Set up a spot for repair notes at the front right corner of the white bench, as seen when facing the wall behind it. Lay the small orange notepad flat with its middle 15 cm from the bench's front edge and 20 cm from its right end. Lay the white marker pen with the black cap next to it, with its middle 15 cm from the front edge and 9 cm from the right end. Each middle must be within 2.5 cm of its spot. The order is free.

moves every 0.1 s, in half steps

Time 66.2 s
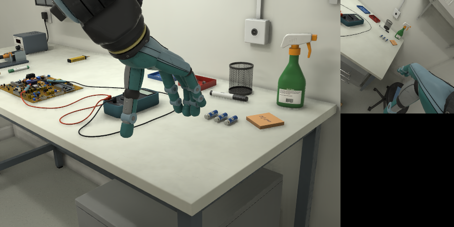C522 R492555384500600500568500573096t515488623i521606624m504606625r487607622l472604602e415438394

R498498501
R505502518t500503501i500497501m500496500r500496500l500497501
R517506546t500507501i500493501m500493500r500493500l500495503
R529514582t500510501i500490501m500490500r500490500l500493504
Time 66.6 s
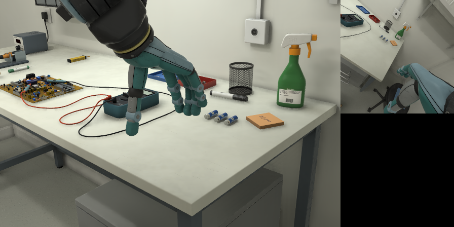C522 R493555388500600500568500573092t515493624i521600626m504601625r488601622l472601604e415438395

R540518608500498500500t500511500i500490500m500490500r500490500
R545520624t500510500i500490500m500489500r500490500l501494503
R549520629502496499500t500510500i500490500m500489500r500490500l501493503
R550522630t500510500i500490500m500489500r500489500l500491503
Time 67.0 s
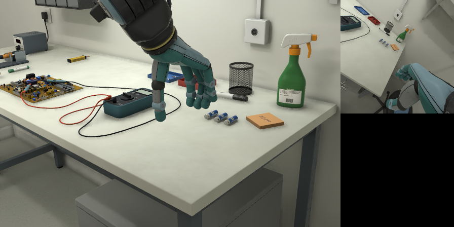C522 R501559409499600500567500574066t515506624i521586626m504587625r488588622l473592608e420439400

R549522629501496497500t500511500i500490500m500489500r500489500l500490501
R550522630t500506500i500498500m500499500r500494500l500492500
R548520632501496497500t501521497i500490499m500495499r500496500l500494500
R550520630502496499500t500499500i500498500m500497500l500501500
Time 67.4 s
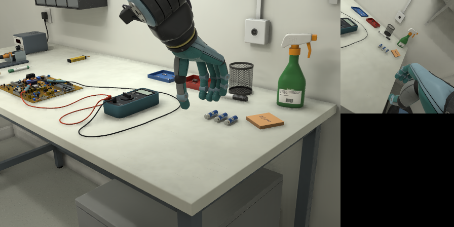C522 R510563431500600500565500576041t515523623i521576625m504579625r488579622l473581609e428443408

R549522629502496499500t500498500i500498500l500498500
R549522629r500499500
R550522630501496497500t500499500
R548520632e548538557
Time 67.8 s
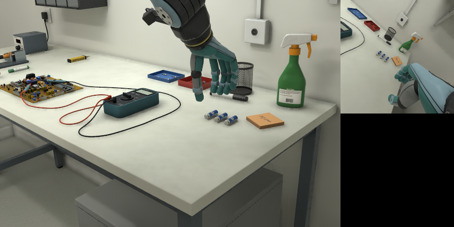C522 R519567453500600500564500577046t515516624i521577625m504577625r488578622l473580609e436448418

R550520630502496499500e547542558
R549520629502496499500e545546563
R549522629e543552570
R549524629501496497500
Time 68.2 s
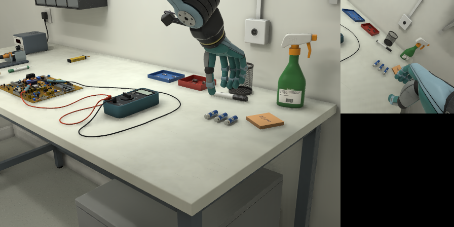C522 R527572475500600501562500578046t515516624i521577625m504577625r488578622l473580609e444456429

R549526629
R549526629502496499500
R549528629502496499500
R549530629
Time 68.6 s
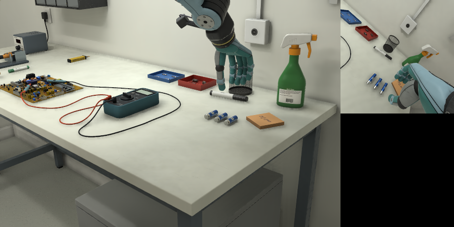C522 R536577497500600501560499580046t515516624i521577625m504577625r488578622l473580609e449467443

R549532629501496497500e529588582
R549534626
R548538624502496499500
R546544621
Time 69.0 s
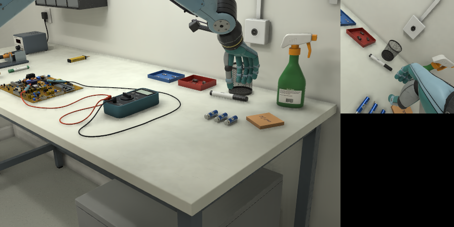C522 R543582517500600501559499581046t515516624i521577625m504577625r488578622l473580609e454483458

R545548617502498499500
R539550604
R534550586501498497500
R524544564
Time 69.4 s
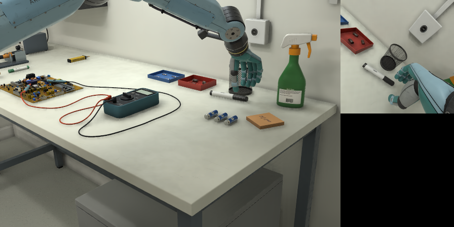C522 R551592537501600501558499582046t515516624i521577625m504577625r488578622l473580609e458505469

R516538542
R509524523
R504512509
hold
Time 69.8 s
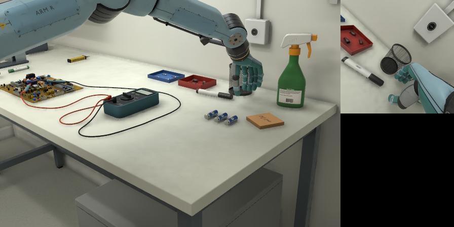C522 R553596541501600501557499582046t515516624i521577625m504577625r488578622l473580609e460515471

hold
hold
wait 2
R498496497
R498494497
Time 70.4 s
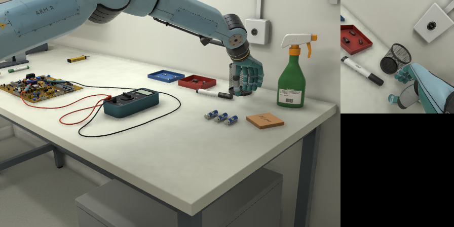C522 R553596541501600501558498582046t515516624i521577625m504577625r488578622l473580609e460515471

hold
hold
hold
R478496493
R458494488e479442497
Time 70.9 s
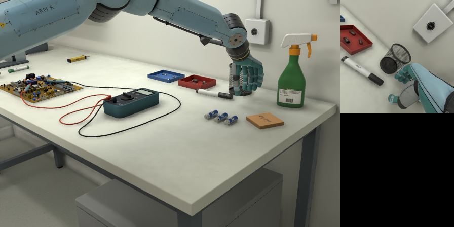C522 R552596540501600501558498582046t515516624i521577625m504577625r488578622l473580609e460514471

R432490488
R416490494
R410492513
R412494531
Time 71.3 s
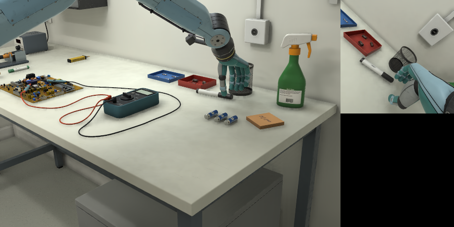C522 R540595540501600502558498582046t515516624i521577625m504577625r488578622l473580609e453500471

R423498550
R433500562500502500500
R453500570
R471500571
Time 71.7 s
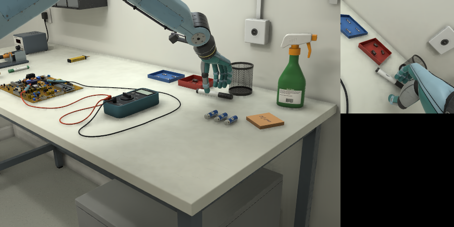C522 R528595549501600502558498581046t515516624i521577625m504577625r488578622l473580609e444499477

R487502559e488544532
R498502543
R501500523
hold
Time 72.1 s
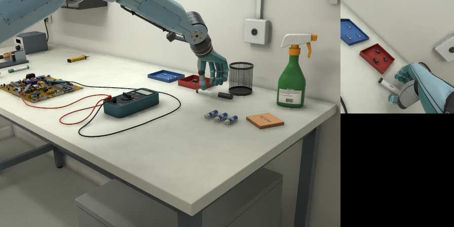C522 R527596557501600501558498581046t515516624i521577625m504577625r488578622l473580609e443505482

R499498503
hold
hold
R500514500t500503500i500496500m500496500r500496500l500496500
R500532500t500504500i500495500m500495500r500495500l500495500
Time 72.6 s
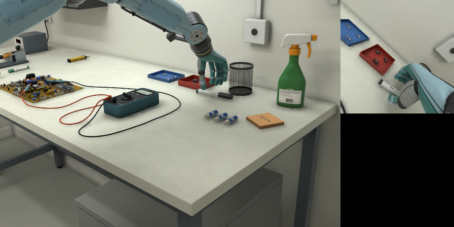C522 R527596558501600502558498581045t515517624i521576625m504576625r488577622l472579609e443506482

R500542500t500504500i500495500m500495500r500495500l500495500
R500536500t500504500i500495500m500495500r500495500l500495500
R497524499t500503500i500495500m500495500r500495500l500495500
R499516498t500504500i500495500m500495500r500495500l500495500
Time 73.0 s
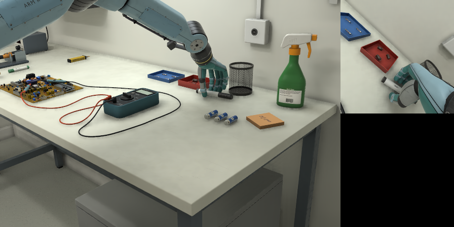C522 R527603558501600502558498581033t515521624i521569625m504569625r488570622l472572609e444510483

Ri500495500m500495500r500495500l500495500
R499508498t500504500i500495500m500495500r500495500l500495500
Rt500505500i500495500m500495500r500495500l500495500
R499508498500500500500i500495500m500495500r500495500l500495500
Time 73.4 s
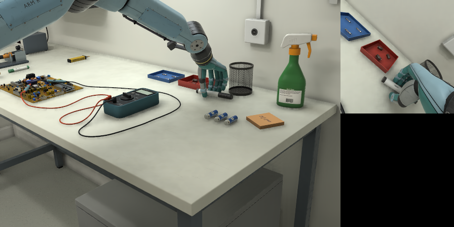C522 R527603558501600501558498581027t515522624i521563626m504563625r488564622l472566609e444510483

Rt500506500i500494500m500495500r500495500l500495500
Rt500507500i500494500m500495500r500495500l500495500
R499504498i500494500m500495500r500494500l500495500
R499498498t499509500i500494500m500495500r500494500l500495500
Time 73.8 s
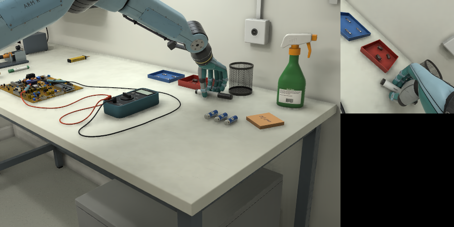C522 R527603558501600501558499581019t516523625i521556626m504557626r488557622l472559609e444511483

R499482498t499510499i500494500m500495500r500494500l500495500
R499466498t500506499i500498499m500499500r500495500l501494500
R498450494t500509497i500495497m500498498r500498499l501495500
R498446489t500511497i499494497r500497499
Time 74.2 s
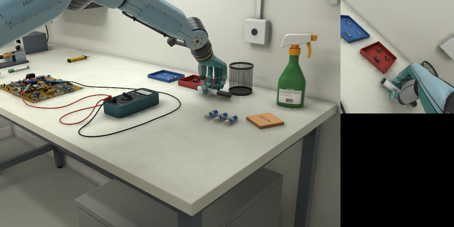C522 R527599558501600501558498581014t516526625i521554626m504555626r487553623l472552609e443508482

R497460488
Rr500498499
Ri500494498r501498499
hold
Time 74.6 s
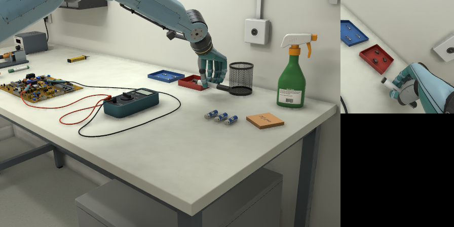C522 R527594557501600501558498581013t516526625i521554626m504554625r487552622l473551609e442504482

hold
R494496470500496500500e510468476
R489494437500492500500e525440454
R487492402500480500500
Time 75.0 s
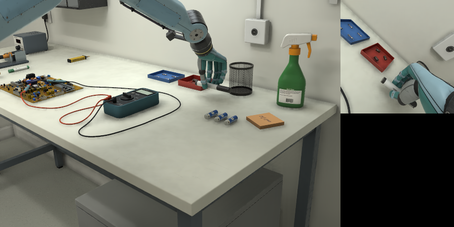C522 R527594553501600501557498582013t516526625i521554626m504554625r488552622l473551609e443500479

R481492390500468500500
R479492384500458500500
R479490384500454500500
R479490384501452502500
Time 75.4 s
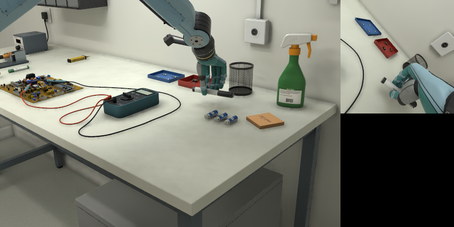C522 R524593534501600501539498592013t516526625i521554626m504554625r488552622l473551609e452486462

R479490384501452502500
R479492384501452502500e539466411
R479492384500452500500e534472419
R481492383498452501500t498510498m500499500e529478425
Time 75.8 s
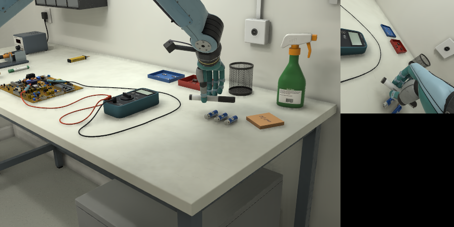C522 R521592515501600502512498599013t516526625i521554626m504554625r488552622l473551609e459480447

R481492383498452501500
R482492384499452503500
R481492383499452503500
R481492383499452503500
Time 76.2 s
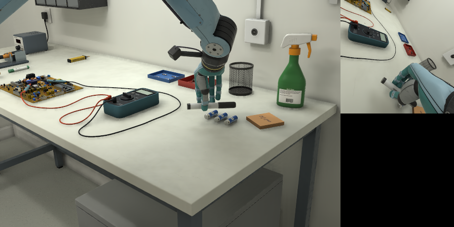C522 R518591498501600502487498599013t516526625i521554626m504555625r488552622l473551609e463476436

R481494383498452501500
R481494383498452501500e516492448
R481494383498452501500
R481494383499452503500
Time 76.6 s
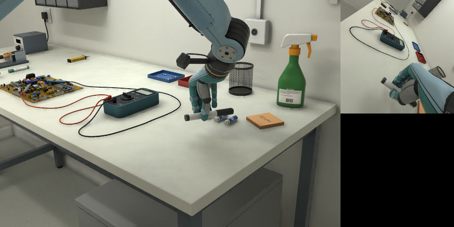C522 R515590476500600502457499590013t516526625i521554626m504555625r488552622l473551609e465474427

R481496383499452503500
R481502383498452501500
R481508383498454501500
R481520387498458501500
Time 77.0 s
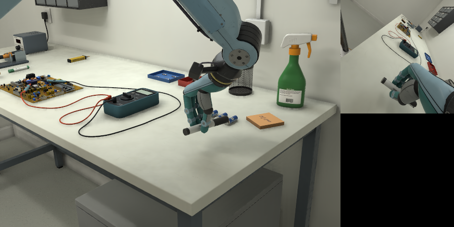C522 R512590459500600502436498577013t516526625i521554626m504555625r488552622l473551609e467474420

R482534396498464501500e522518465
R485550418498476501500
R489556445498486501500
R494550473
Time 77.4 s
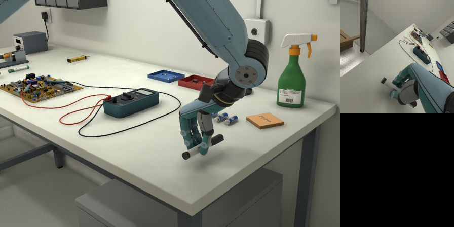C522 R510598442499600501422498563013t516526625i521554626m504555625r488552622l473551609e471477415

R497540488
R499522496
hold
Rt500510497i499495498
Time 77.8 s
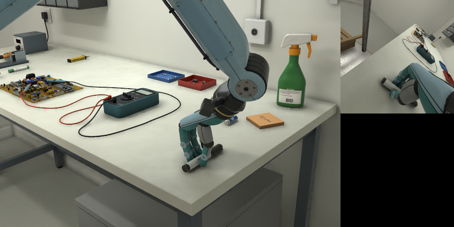C522 R510603440499600501422498562013t516527625i521554626m504555625r488553622l473551609e473480416

hold
hold
hold
R497500499t500505499i500497499r500499500
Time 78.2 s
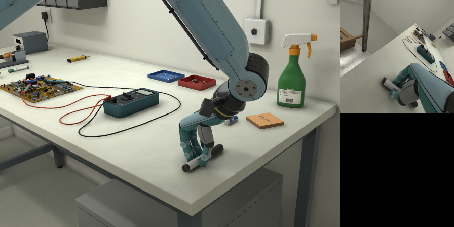C522 R510603440499600501422499562013t516527624i521555626m504555625r488553622l473551609e473480416

Rt500500501i501500500m500499500r500499500
R497498499t500499500i500501500m500501500r500501500l500501500
Rt500499500
Rt500499500i499501500m500502500r500502500l500502500
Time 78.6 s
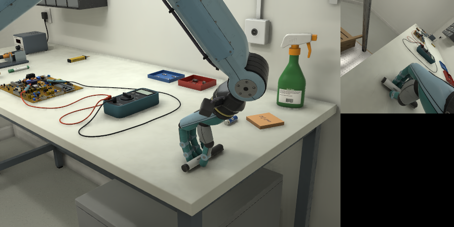C522 R510603440499600501422498562016t516526625i521556626m504556625r488554622l473552609e473480416

R499496498t500498500i500501500m500502500l500502500
R499476498t500494500i500505500m500505500r500505500l500505500
R502454503t499491500i500513499m500511500r500511499l500511500
R519428524500506500500t499491500i500515500m500514500r500517500l499515500
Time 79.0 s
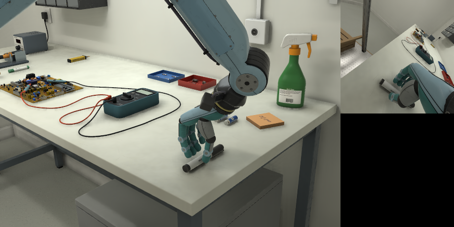C522 R510600440499600501422498562027t516521625i521562626m504561625r488559622l473558609e472479416

R541420547500514500500t500492500i500514500m500514500r500512499l499518500e483480507
R565430572500522500500t500492500i500511500m500512500r500514500l500515500e497502517
R581452590500526500500t500491500i500510500m500511500r500513500l501513500e514526524
R589476599500530500500t500490500i500510500m500511500r500514500l501512500
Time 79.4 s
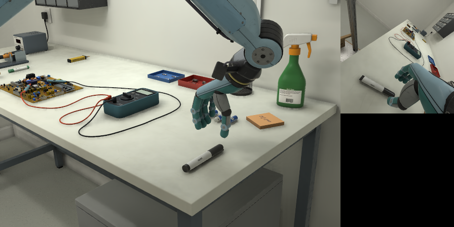C522 R519589450499600501429498570054t515510625i521579626m504578626r487578622l472578610e470478418

R594488603502532499500t500489500i500511500m500511500r500512500l500513499
R595494605502532499500t500489500i500511500m500511500r500511500l500512498
R595498605502532499500t500489500i500511500m500511500r500511500l500510497
R595500605502532499500t500490499i500510500m500511500r500510500l500509496
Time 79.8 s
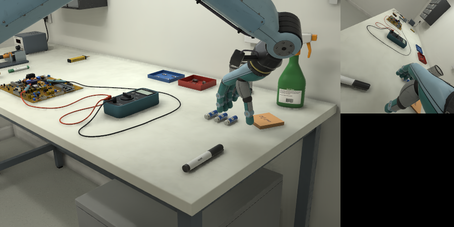C522 R538587470498600501445498583086t515494625i521595626m504594626r487595622l472595607e476489426

R594504603502532499500t500492498i500510499m500511500r500510499l500508496e534596540
R593510601501532497500i500509498m500510499r500510499l500508496e536608536
R590518596501530497500
R577526585501524497500m500503500l499504498
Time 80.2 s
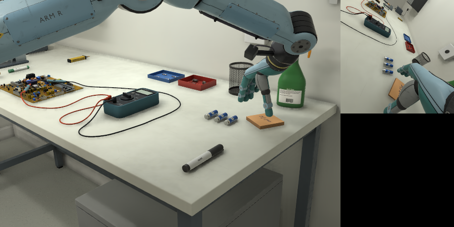C522 R552589485498600501459498591096t515488623i521605624m504605625r487606621l472603603e482507433

R562532569502518499500
R545532549
R529528531
R511518517
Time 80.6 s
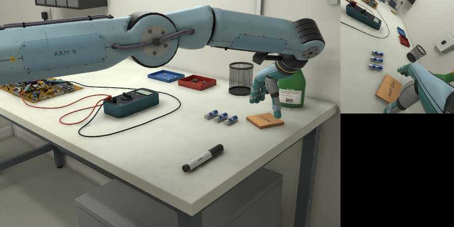C522 R561595496499600502466498594096t515488623i521606624m504606625r487607621l472604602e486534436

R502508506
hold
hold
hold
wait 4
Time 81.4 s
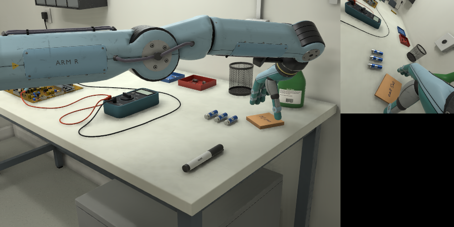C522 R561596496499600502466498594096t515488623i521606624m504606625r487607621l472604602e486541436

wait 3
R497514499t500507502i500494502m500499500r500497500l500499501
R497530499t500510502i500490502m500495500r500494500l500497502e496502501
R496540498t500509501i500492501r500494500e498510501
R496534498i500496500m500495500r500494500l500497501e497512499
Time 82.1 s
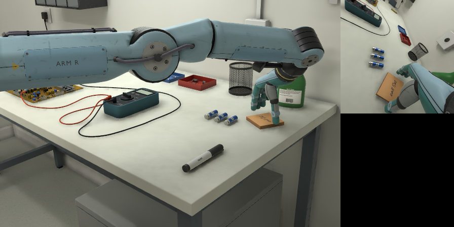C522 R561599496499600502466498594090t515496625i521598626m504603625r487602621l472602603e486541436

R497522499t500503500i500497500m500495500r500494500l501497502e496520498
R498514501t500504500i500496500m500495500r500494500l500499501e496520498
Rt500505500m500495500r500494500l500501500e497514499
Rt500504500i500497500m500495500r500494500l500499501e499506498
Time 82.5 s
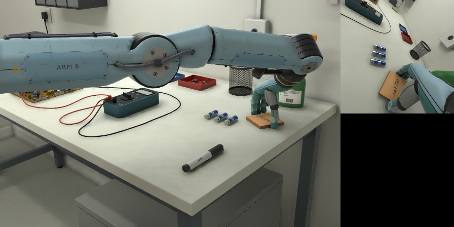C522 R561603496499600502466498594080t515500624i521593626m504596625r487594621l472600605e486544436

Rt500505500i500496500m500495500r500494500l500496502e499504498
R497500499t500506500m500495500r500494500e496502498
Ri500496500m500495500r500494500e498502497
Rt500501500i500501500m500495500r500499500l501496502
